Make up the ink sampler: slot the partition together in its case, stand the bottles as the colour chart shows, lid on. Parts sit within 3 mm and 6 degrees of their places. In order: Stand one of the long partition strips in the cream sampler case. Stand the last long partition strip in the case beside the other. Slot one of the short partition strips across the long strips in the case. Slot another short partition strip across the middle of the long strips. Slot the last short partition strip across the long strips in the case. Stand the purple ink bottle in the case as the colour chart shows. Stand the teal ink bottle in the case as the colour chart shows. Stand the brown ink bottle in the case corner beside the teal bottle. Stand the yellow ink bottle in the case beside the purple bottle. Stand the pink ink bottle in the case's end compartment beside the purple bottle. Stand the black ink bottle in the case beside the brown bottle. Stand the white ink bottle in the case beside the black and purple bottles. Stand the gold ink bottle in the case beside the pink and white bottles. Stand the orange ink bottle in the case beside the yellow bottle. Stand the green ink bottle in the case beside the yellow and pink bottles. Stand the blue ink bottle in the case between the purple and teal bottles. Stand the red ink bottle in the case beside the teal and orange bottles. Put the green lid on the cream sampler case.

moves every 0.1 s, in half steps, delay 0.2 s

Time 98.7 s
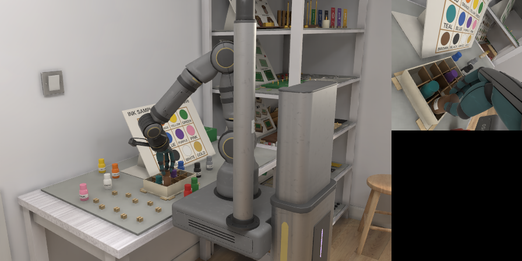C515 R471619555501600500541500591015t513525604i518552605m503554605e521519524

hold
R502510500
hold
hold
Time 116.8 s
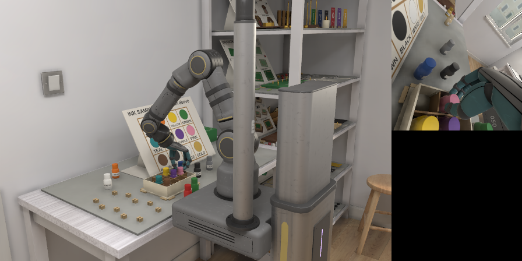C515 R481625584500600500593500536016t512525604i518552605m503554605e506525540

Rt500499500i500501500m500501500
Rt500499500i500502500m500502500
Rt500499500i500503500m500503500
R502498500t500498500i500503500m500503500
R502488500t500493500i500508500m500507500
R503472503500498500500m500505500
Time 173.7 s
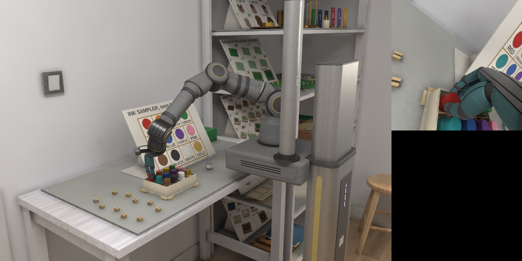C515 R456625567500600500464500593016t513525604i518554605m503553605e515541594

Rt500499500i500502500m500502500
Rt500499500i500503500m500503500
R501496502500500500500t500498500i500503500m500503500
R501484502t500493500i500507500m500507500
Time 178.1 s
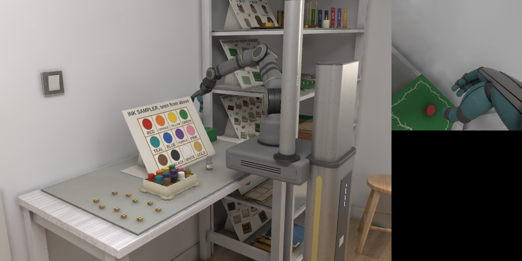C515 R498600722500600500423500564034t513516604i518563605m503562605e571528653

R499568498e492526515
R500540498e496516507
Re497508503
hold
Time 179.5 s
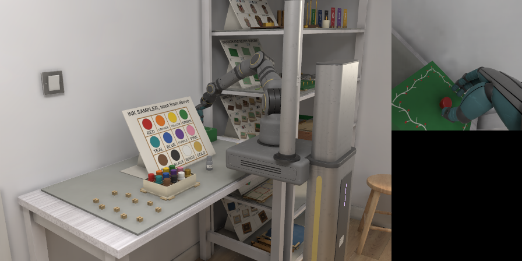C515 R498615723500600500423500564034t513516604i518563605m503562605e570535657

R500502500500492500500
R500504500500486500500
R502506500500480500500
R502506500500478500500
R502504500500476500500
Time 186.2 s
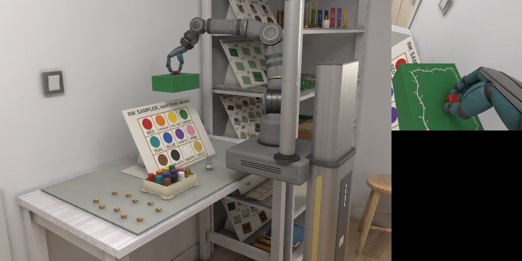C515 R475541655500600500401500517014t513525604i517552605m503552605e573506626

R431504373
R438512373
R446524371
R459538372
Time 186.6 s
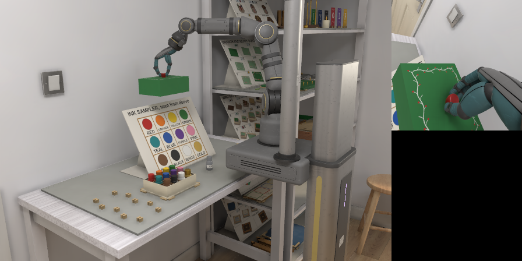C515 R463542634501600500401501517014t513525604i517552605m503552605e566505620

R473554373
R488570379
R502584387
R516594399
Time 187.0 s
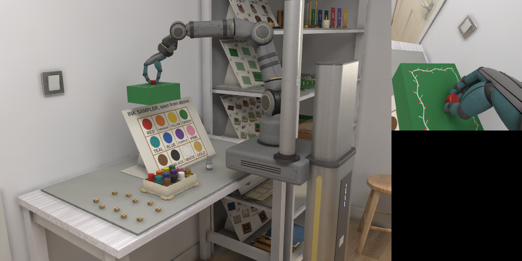C515 R456547613501600500401501517014t513525604i517552605m503552605e560505616

R529604410
R537610419
R544612425
R548614428
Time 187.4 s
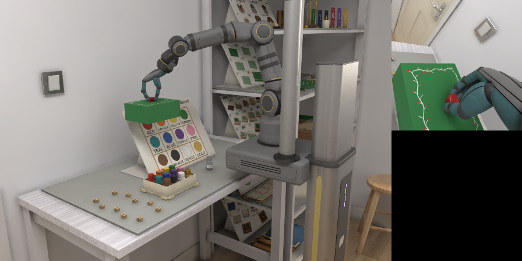C515 R457562596500600500401500517014t513525604i517552605m503552605e559504610

R549614430500498500500
R549614430e470508494
R547614429
R541610438
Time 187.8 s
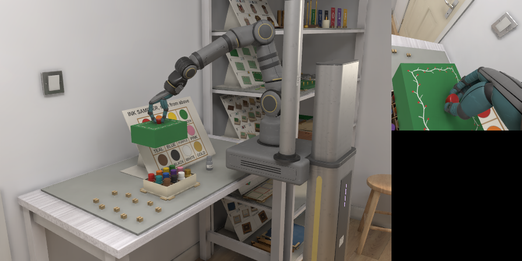C515 R464581584500600500401500517014t513525604i517552605m503552605e559503606

R530600454
R520582472t501520493m501492496
R512562486
R505542495
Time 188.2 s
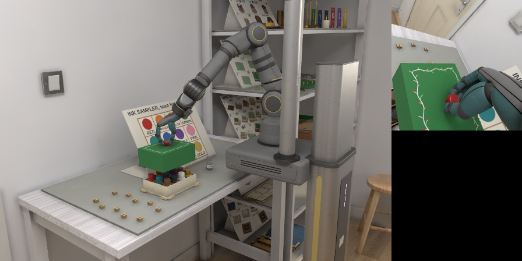C515 R471599573500600501401500516014t513525604i517552605m503552605e551506606

hold
R501508502
hold
hold
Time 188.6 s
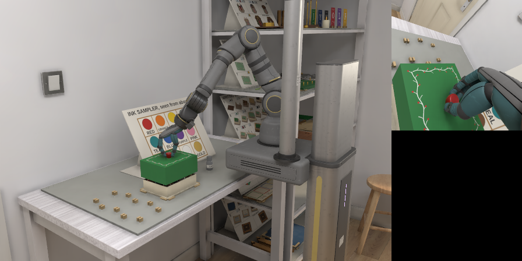C515 R472608571500600500401500516014t513525604i517551605m503552605e545509606

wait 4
R501498504
hold
hold
hold
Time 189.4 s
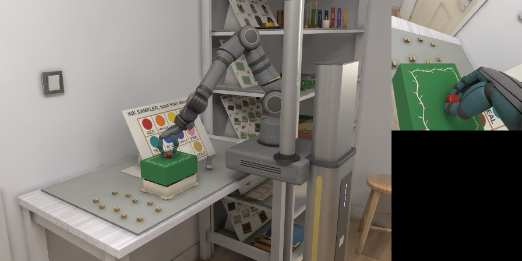C515 R472608572500600500401500516014t513525604i517551605m503552605e545509606

R501502502500498500500
R502504500500496500500
R502510500
R500512500500496500500
R500516502
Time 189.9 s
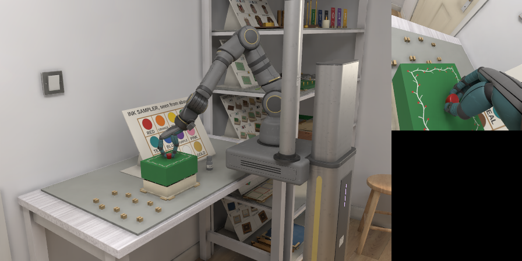C515 R472608572500600501401500515014t513525604i517551605m503552605e545509606

R500516502
hold
R501506502
hold
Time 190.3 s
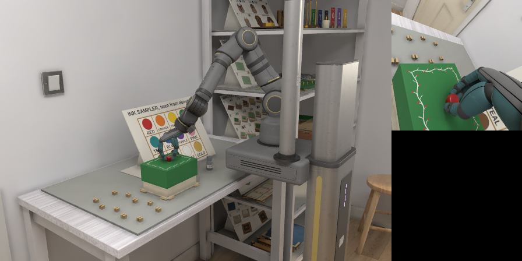C515 R472611572500600501401500514014t513525604i517551605m503552605e543510606

hold
hold
R501508502
R501520502
R500530502
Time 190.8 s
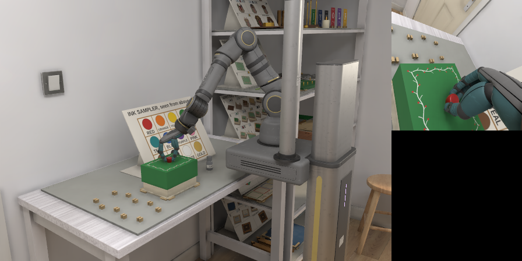C515 R472612572500600501401500514014t513525604i517551605m503552605e543510606

R500534502
R500528502
R501522502
R502516500
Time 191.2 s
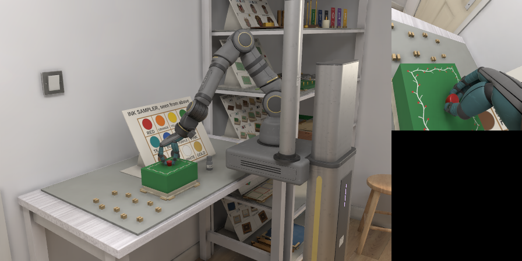C515 R472616572500600501401500514014t513525604i517551605m503552605e540512606

R502512500
hold
hold
hold
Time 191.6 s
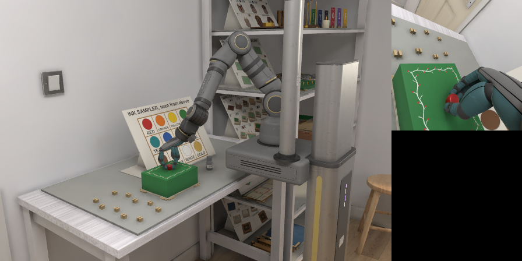C515 R472619572500600501401500514014t513525604i517551605m503552605e537514607

R500502502t500515495i500491497m500494498
Rt500505499i500497499m500498499
Rt500499500i500501500m500501500
R501502502t500499500
Rt500499500i500502500m500502500
R501500502t500498500i500502500m500503500
R501488502t500495500i500507500m500507500
R500472502t500490500i500512500m500511500
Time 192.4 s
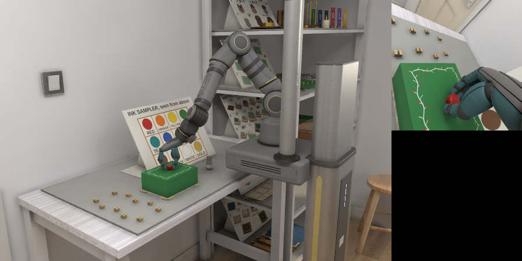C515 R472620572500600501401500514018t513522605i518553605m503553605e537514607

R500446502t500486500i500515500m500515500
R500422502t500489500
R501408502t500494500
R502404500
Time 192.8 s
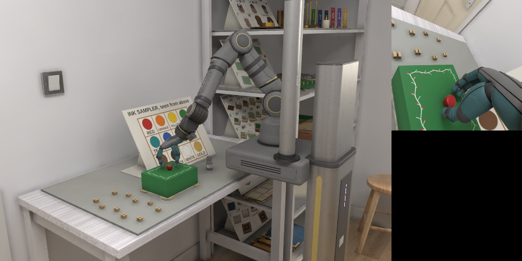C515 R472616572500600501401500514038t512514605i518565606m503565605e539512606

R502420500i500501500
R500440500
R500464502
hold
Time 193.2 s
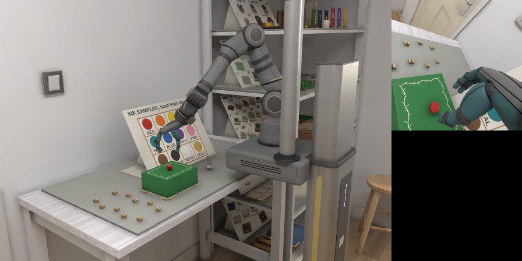C515 R472602572500600501401500514050t512508605i518570605m503571605e550506605

hold
hold
hold
hold
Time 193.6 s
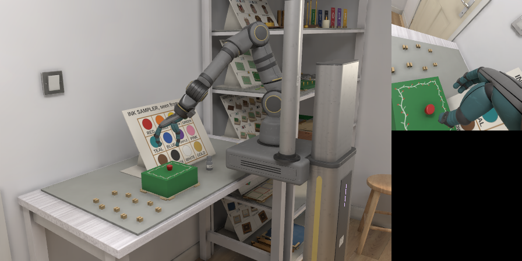C515 R472598572500600501401500514051t512508605i518571605m503571605e553505604

hold
hold
hold
hold
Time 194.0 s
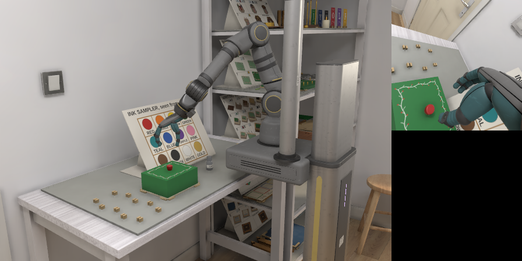C515 R472597572500600501401500514051t512508605i518571605m503571605e553505604

hold
hold
hold
hold
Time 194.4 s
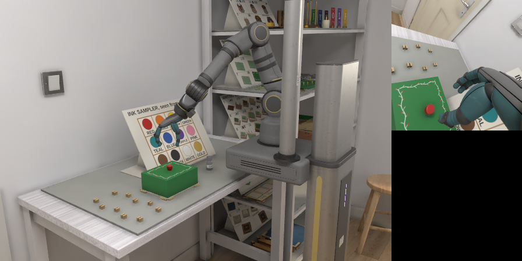C515 R472597572500600501401500514051t512508605i518571605m503571605e553505604

done
